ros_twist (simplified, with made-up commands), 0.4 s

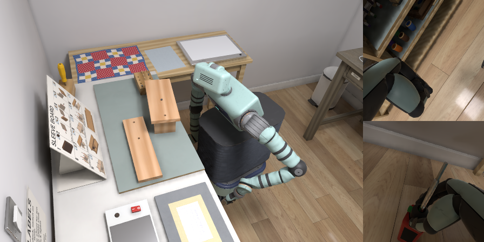R 164 -394 123, 38 -23 -89, -56 -83 -3, 25, tips 12 20 104, 20 55 105, 5 59 105. L 264 320 339, -28 12 -95, -88 38 30, 0, tips 18 -37 68, 15 -39 104, 5 -37 62. Base. Camera 1037 860 1867, -40 -59 -70, -85 52 5

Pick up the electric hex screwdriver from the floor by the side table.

right_twist: {linear: {x: 0.000, y: 0.000, z: 0.009}, angular: {x: 0.00, y: 0.00, z: 0.00}}
right_gripper: {position: 0.009}
right_thumb: {thumb_x: 0.000, thumb_y: 0.000, thumb_z: 0.000}
right_index: {index_x: 0.000, index_y: 0.000, index_z: 0.000}
right_middle: {middle_x: 0.000, middle_y: 0.000, middle_z: 0.000}
left_twist: {linear: {x: 0.000, y: 0.000, z: 0.000}, angular: {x: 0.00, y: 0.00, z: 0.00}}
left_gripper: {position: 0.000}
left_thumb: {thumb_x: 0.000, thumb_y: 0.000, thumb_z: 0.000}
left_index: {index_x: 0.000, index_y: 0.000, index_z: 0.000}
left_middle: {middle_x: 0.000, middle_y: 0.000, middle_z: 0.000}
cmd_vel: {linear: {x: 0.000, y: 0.000}, angular: {z: 0.000}}
